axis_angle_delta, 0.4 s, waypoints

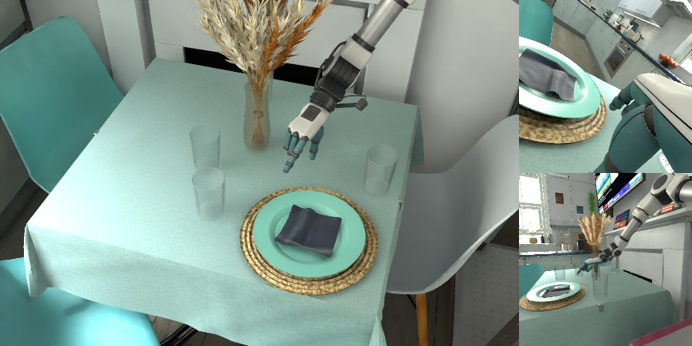R 909 202 61, 13 31 -94, 37 86 34, 72, tips 15 -13 123, 15 106 124, 6 44 74, -10 40 66. Camera 732 1227 1046, 19 -69 -70, -96 -26 0

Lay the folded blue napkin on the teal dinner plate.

position: -3.4 -4.8 4.3; rotation: -0.81 0.36 -0.46 6.4; thumb: 0.0 0.0 0.0; index: 0.0 0.0 0.0; middle: 0.0 0.0 0.1; ring: 0.0 0.0 0.0
